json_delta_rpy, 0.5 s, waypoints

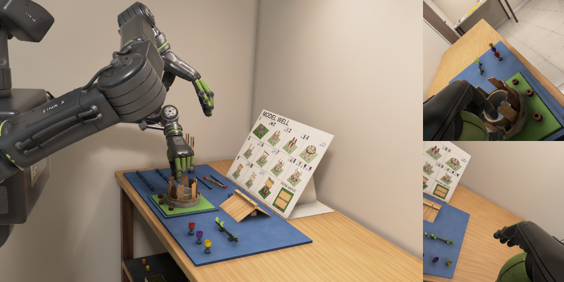R 426 9 392, 0 0 -100, 100 0 0, 96, tips 15 -12 123, 21 106 124, 4 106 125, -13 107 122, -28 104 102. L 450 396 83, 2 -12 -99, -28 95 -12, 8, tips 15 -30 125, 15 -63 126, 7 -43 74, -10 -40 66, -21 -39 59. Base. Camera 330 -1023 601, 16 95 -26, 99 -15 4

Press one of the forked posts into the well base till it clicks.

{"right": {"position": {"x": -0.2, "y": -0.1, "z": 0.1}, "thumb": {"thumb_x": -0.1, "thumb_y": 0.0, "thumb_z": 0.0}}, "left": {"position": {"x": -0.4, "y": 9.7, "z": 56.7}, "rotation": {"roll": 7.0, "pitch": 1.1, "yaw": 9.5}, "grip": 0.12, "thumb": {"thumb_x": -0.1, "thumb_y": 2.7, "thumb_z": 0.0}, "index": {"index_x": 0.0, "index_y": -2.2, "index_z": 0.0}, "middle": {"middle_x": 0.0, "middle_y": -0.1, "middle_z": 0.2}, "ring": {"ring_x": 0.0, "ring_y": 0.7, "ring_z": -0.1}, "little": {"little_x": -0.1, "little_y": 0.2, "little_z": 0.1}}, "base": {"forward": 0.0, "left": -0.1, "turn_left": 0.0}}
